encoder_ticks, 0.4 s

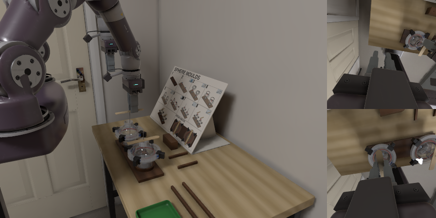R joints -44 41 14 87 0 38 42, 386 122 166, 0 0 -100, 3 -100 0, 15. L joints 25 5 18 115 0 42 -23, 349 322 292, 0 0 -100, 3 -100 0, 20. Torso joints 828. Base. Camera 161 -704 483, 37 86 -35, 92 -40 -1
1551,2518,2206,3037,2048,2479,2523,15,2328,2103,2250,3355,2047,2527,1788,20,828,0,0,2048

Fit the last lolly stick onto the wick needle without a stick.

1551,2521,2208,3036,2048,2474,2523,0,2328,2103,2250,3356,2047,2527,1788,20,828,0,0,2048
